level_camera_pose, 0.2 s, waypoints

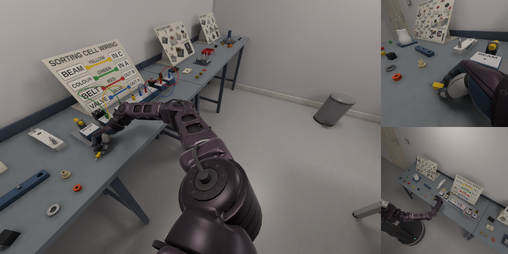R -370 481 349, -8 71 -70, -99 0 12, 3, tips 13 27 105, 13 50 106, 6 36 62, -8 34 56, -18 33 50. Base. Head -68 44. Camera 493, 0 70 72, 100 0 0
R408620337492571430401500512003t500500500i500500500m500500500r500500500l500500500 B500500500 E500500

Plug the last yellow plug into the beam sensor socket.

R408620337492571430401500512000t502517494i503483493m500500498r500500498l500500498
